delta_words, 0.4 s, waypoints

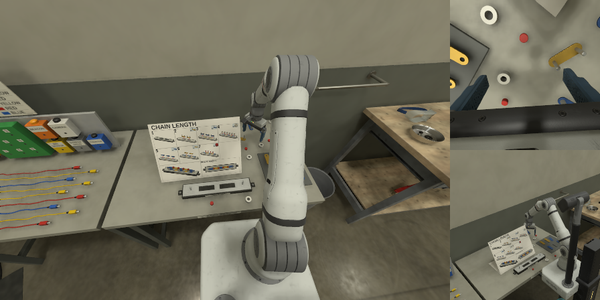R 160 622 641, 1 100 1, -73 0 68, 110. Base. Camera 1580, 0 77 64, 100 0 0

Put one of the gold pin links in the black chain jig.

R left 14 up 11 away 12 ccw 6 close 34 B500500500
